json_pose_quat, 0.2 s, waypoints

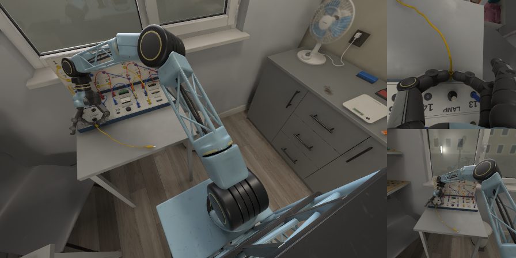R 688 382 49, -45 17 -88, 5 98 17, 4, tips 0 -16 158, 30 97 176, 0 11 161, -30 108 170. Base. Camera 6 170 692, 53 -27 -80, -46 -89 0
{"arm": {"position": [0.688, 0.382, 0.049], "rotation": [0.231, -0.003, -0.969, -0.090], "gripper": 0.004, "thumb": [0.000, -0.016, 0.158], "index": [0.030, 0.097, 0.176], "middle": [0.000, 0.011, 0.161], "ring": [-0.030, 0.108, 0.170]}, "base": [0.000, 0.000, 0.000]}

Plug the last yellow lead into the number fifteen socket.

{"arm": {"position": [0.696, 0.381, 0.057], "rotation": [0.110, -0.015, -0.992, -0.066], "gripper": 0.000, "thumb": [0.000, -0.009, 0.154], "middle": [0.000, 0.000, 0.154]}}
